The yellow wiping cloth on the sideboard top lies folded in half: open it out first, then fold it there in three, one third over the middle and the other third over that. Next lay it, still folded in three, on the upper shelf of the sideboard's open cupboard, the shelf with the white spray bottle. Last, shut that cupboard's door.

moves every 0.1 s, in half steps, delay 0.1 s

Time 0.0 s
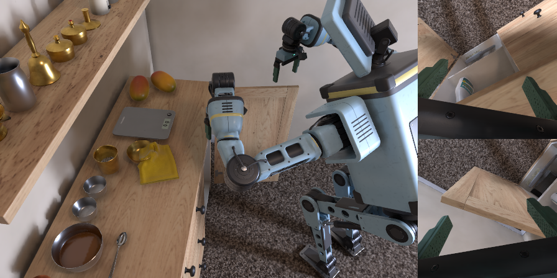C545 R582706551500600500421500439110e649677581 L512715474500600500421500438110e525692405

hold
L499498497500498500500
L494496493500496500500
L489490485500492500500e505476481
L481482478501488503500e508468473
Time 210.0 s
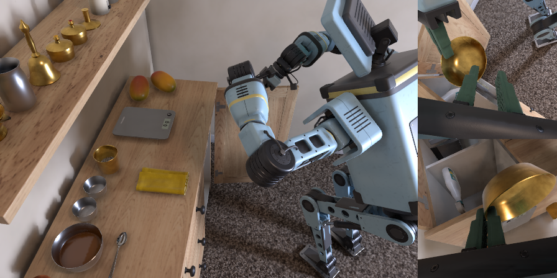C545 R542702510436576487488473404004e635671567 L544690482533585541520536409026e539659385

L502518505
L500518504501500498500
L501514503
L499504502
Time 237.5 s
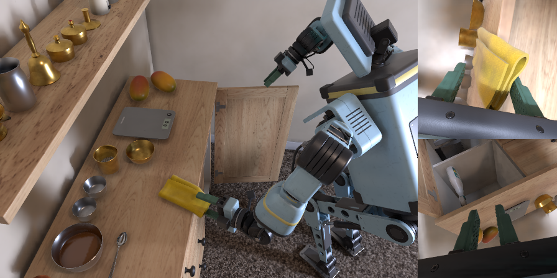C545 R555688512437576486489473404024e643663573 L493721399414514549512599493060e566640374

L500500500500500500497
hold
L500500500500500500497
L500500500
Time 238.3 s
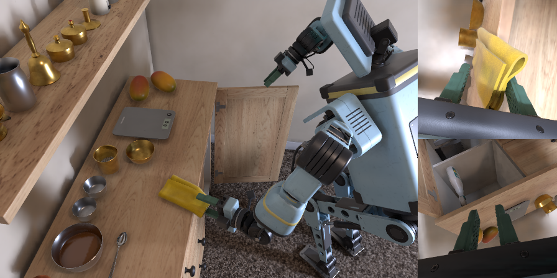C545 R555688512437576486489473404024e643663573 L493721399414514549512599493048e565640374

L500500500500500500497
hold
L500500500500500500497
hold
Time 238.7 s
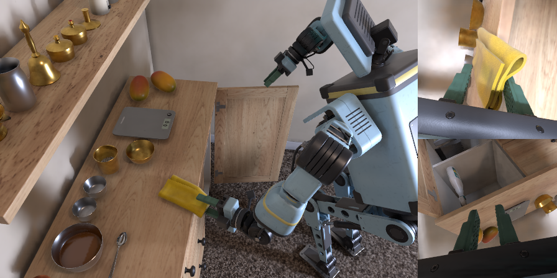C545 R555688512437576486489473404024e643663573 L493721399414514549512599493045e565640374

L500500500500500500497
hold
L500500500500500500497
hold
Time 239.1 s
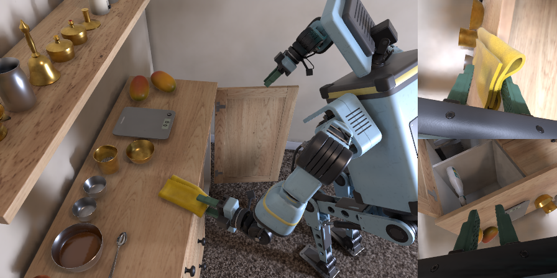C545 R555688512437576486489473404024e643663573 L493721399414514549512599493039e565640374

L500500500500500500497
hold
L500500500500500500497
hold
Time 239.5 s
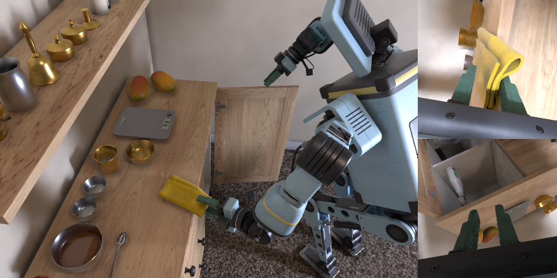C545 R555688512437576486489473404024e643663573 L493721399414514549512599493030e565640374

L500500500500500500497
hold
L500500500500500500497
hold
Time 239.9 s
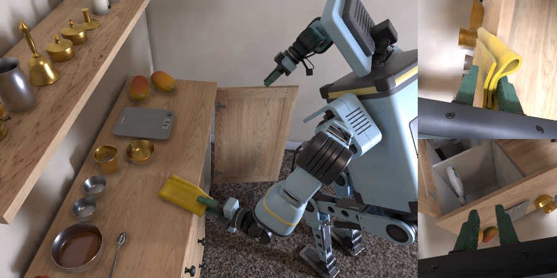C545 R555688512437576486489473404024e643663573 L493721399414514549512599493024e565640374

L500500500500500500497
hold
L500500500500500500497
hold
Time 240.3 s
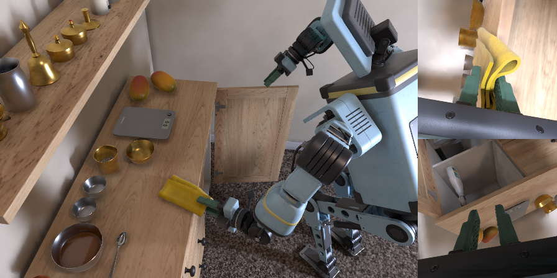C545 R555688512437576486489473404024e643663573 L493721399414514549512599493018e565640374

L500500500500500500497
hold
L500500500500500500497
hold
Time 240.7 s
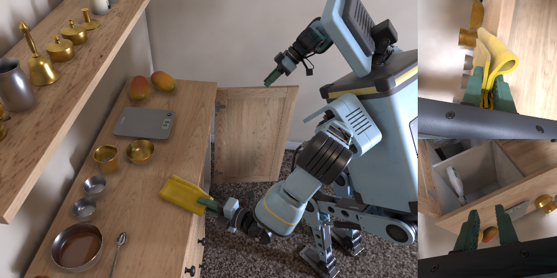C545 R555688512437576486489473404024e643663573 L493721399414514549512599493015e565640374

L500500500500500500497
hold
L500500500500500500497
hold
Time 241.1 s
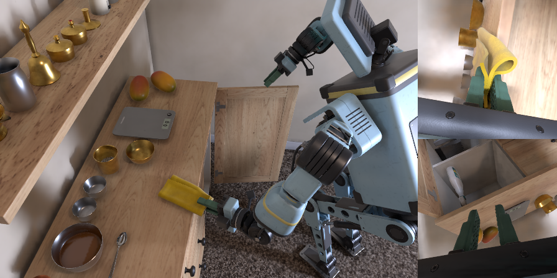C545 R555688512437576486489473404024e643663573 L493721399414514549512599493008e565640374

hold
L500496500
L500490500502502501500
L500484500
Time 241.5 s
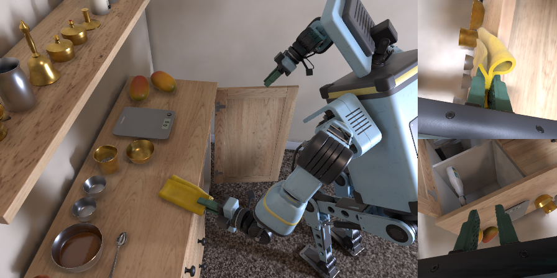C545 R555688512437576486489473404024e643663573 L493720399414514550512599493008e566640374

L500478500
L500472500502502501500
L500470500501504503500
L500468500501504503500
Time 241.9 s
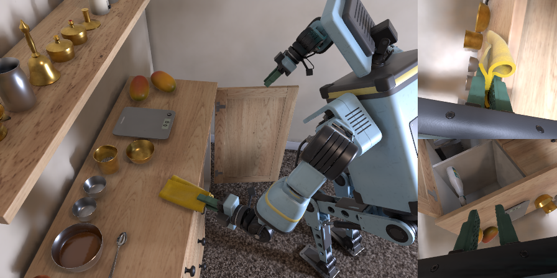C545 R555688512437576486489473404024e643663573 L493714399415513551511599494008e568636375

L501468503501504503500
L501468503502504501500
L501470503502506501500
L502468501501506503500
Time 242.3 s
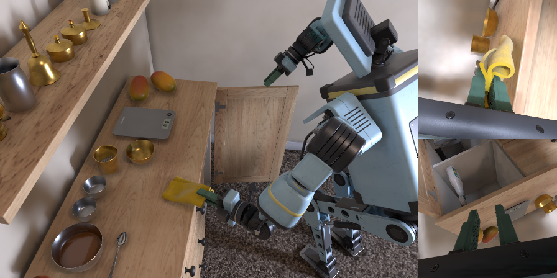C545 R555688512437576486489473404024e643663573 L493708400417512554510599494008e571633377

L502466501501506503500
L502466501501506503500
L501470503501508503500
L501470503501508503500
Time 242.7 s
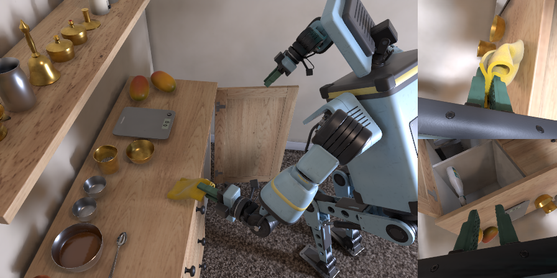C545 R555688512437576486489473404024e643663573 L493701400419510558508600494008e573629379

L501470503502508501500
L500470504502510501500
L502472507501512503500
L506474507501512503500
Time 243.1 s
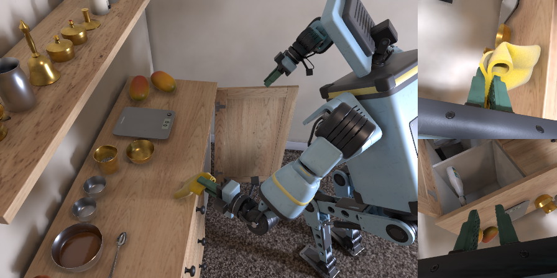C545 R555688512437576486489473404024e643663573 L494694401424509565507600495008e575625381

L510476508501512503500
L513476509501514503500
L516480508502514501500
L519482507500514500500
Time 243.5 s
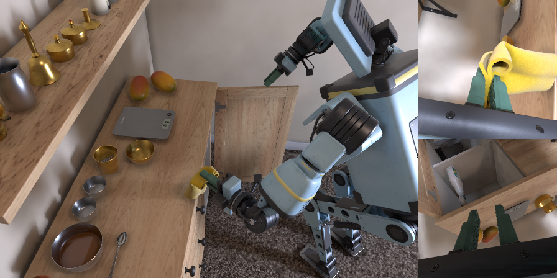C545 R555688512437576486489473404024e643663573 L496690403430507571505600495008e576624382

L522486509500514500500
L522488510502516501500
L522490509502514501500e491492512
L521492508501512503500e485490516
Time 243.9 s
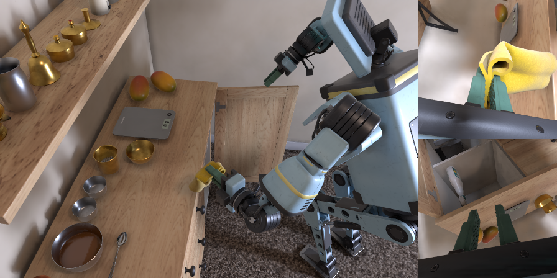C545 R555688512437576486489473404024e643663573 L501686405439507579505600495008e577622384

L519494507499512502500e489492513
L513496505500510500500
L509496504
hold
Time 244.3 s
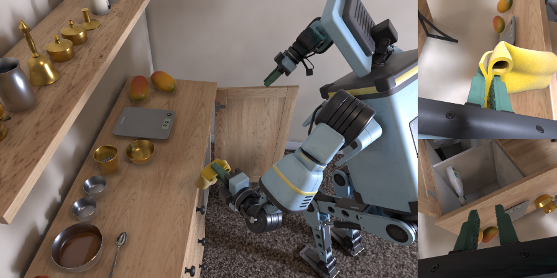C545 R555688512437576486489473404024e643663573 L504685406444507582504600494008e575621386

hold
L500500500500502500500
hold
hold
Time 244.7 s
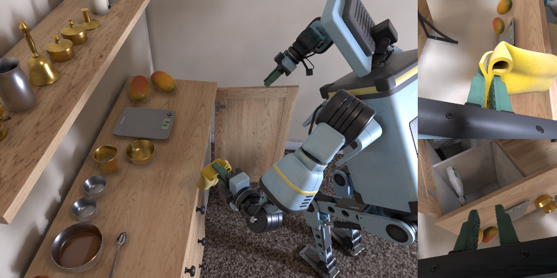C545 R555688512437576486489473404024e643663573 L505685406445507583504600494008e575621386

L500500500
hold
hold
hold
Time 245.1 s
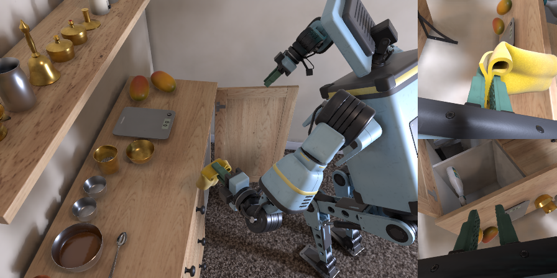C545 R555688512437576486489473404024e643663573 L505685406445507583504600494008e575621386

hold
hold
hold
hold
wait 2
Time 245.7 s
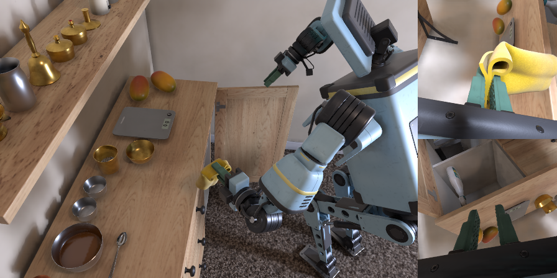C545 R555688512437576486489473404024e643663573 L505685406445507583504600494008e575621386

hold
L506500502
L512502502499502502500e495496509
L519504505499504502500e489496511
L524506509500506500500e489496511
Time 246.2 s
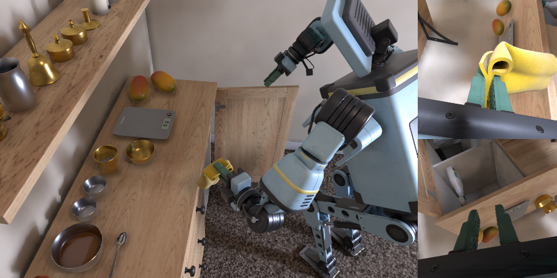C545 R555688512437576486489473404024e643663573 L507686407446507584504600494008e574620388

L530510516502508501500e495498507
L534516522500510500500e497500501
L533522532500510500500
L530528539500508500500
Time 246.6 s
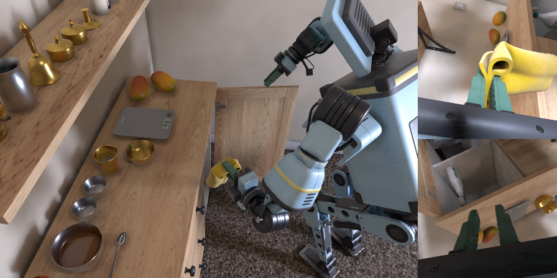C545 R555688512437576486489473404024e643663573 L514689411451507587503600494008e573620388

L523532545500508500500
L516534549500506500500
L509536549500504500500
L507536548498504499500
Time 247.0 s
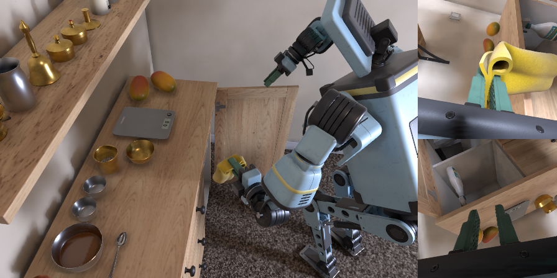C545 R555688512437576486489473404024e643663573 L518696422455507589503600494008e570622387

L508538546
L508538546498502499500
L507540543498504499500
L505538543
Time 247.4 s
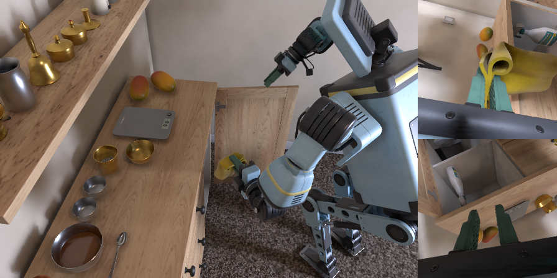C545 R555688512437576486489473404024e643663573 L519705432457508590503600492008e565626385

L505538543498502499500
L509538544
L507538543498500499500
L506540541
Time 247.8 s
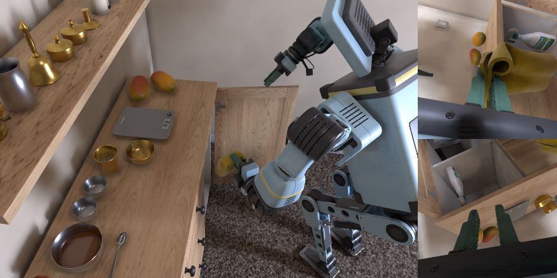C545 R555688512437576486489473404024e643663573 L521713441458509590504600492008e560633383

L506542541498500499500
L508544541
L506546541498500499500
L505546538
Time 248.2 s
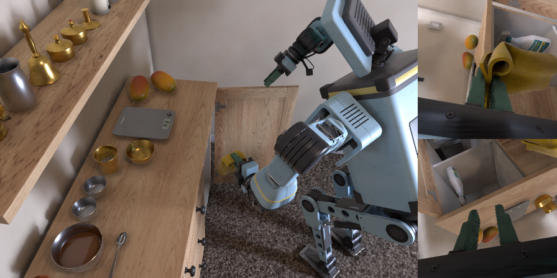C545 R555688512437576486489473404024e643663573 L522722449458510590504599491008e554640382

L501548537496498499500
L499548536
L497546535498498499500
L496548537498496499500
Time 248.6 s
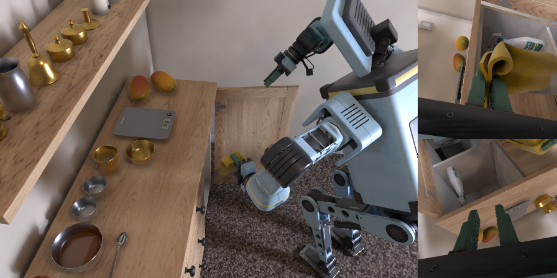C545 R555688512437576486489473404024e643663573 L522733458457512589505599489008e546655381

L496548537498496499500
L495548536498496499500
L493548536498496499500
L493546536498496499500
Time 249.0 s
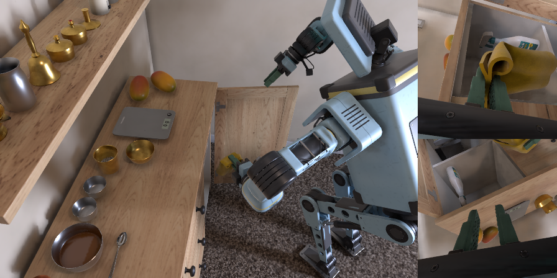C545 R555688512437576486489473404024e643663573 L521743466454513588506599489008e541665382

L492546533498496499500
L490548532498496499500
L489548534498494499500
L489546534498494499500
